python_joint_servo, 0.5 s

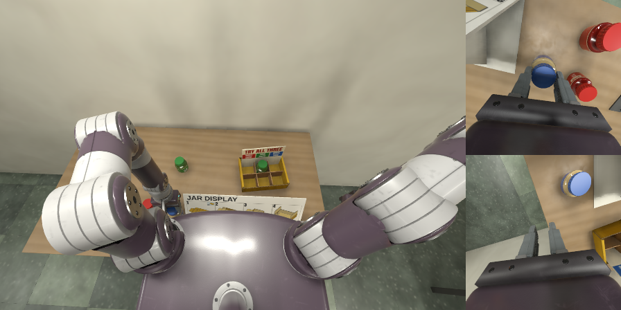R joints 57 28 34 118 -11 0 -37, 207 -412 161, 0 0 -100, 16 99 0, 24. L joints 20 5 84 93 -25 5 9, 216 255 103, -13 -1 -99, -7 100 0, 45. Torso joints 850. Base. Camera 9 1 909, 51 1 -86, 3 -100 0
right.servo_j([0.991, 0.497, 0.593, 2.055, -0.193, -0.004, -0.639])
right.gripper.move(0.024)
left.servo_j([0.354, 0.093, 1.473, 1.619, -0.443, 0.089, 0.164])
left.gripper.move(0.045)
torso.move(0.850)
base.move(0.000, 0.000, 0.000)

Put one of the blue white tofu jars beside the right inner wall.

right.servo_j([0.992, 0.498, 0.591, 2.056, -0.193, -0.006, -0.640])
left.servo_j([0.250, 0.209, 1.008, 1.847, -0.275, 0.205, -0.176])
left.gripper.move(0.040)
